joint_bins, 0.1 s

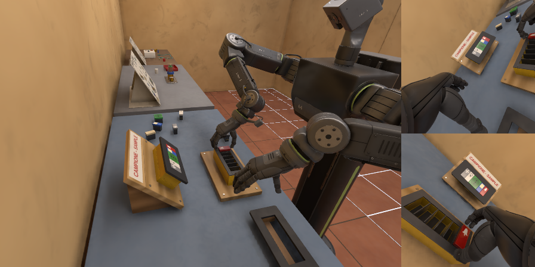R joints 109 19 -120 120 56 -71 113, 465 -17 85, 0 0 -100, 100 -3 0, 52, tips 13 6 104, 20 70 105, 6 70 105, -8 35 48, -19 34 44. L joints 116 74 -113 116 -95 53 -159, 500 281 172, 0 0 -100, -91 41 0, 81, tips 13 10 103, 18 -89 104, 3 -90 105, -11 -90 102, -24 -88 86. Torso joints 696. Base. Camera 748 598 539, -25 -82 -51, -96 27 4

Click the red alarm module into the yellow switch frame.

129 128 128 128 129 129 126 161 128 129 128 128 127 129 128 127 129 128 128 129 128 128 129 128 128 128 128 128 128 128 255 128 128 128 128 128 128 128 128 128 128 128 128 128 128 128 128 128 128 128
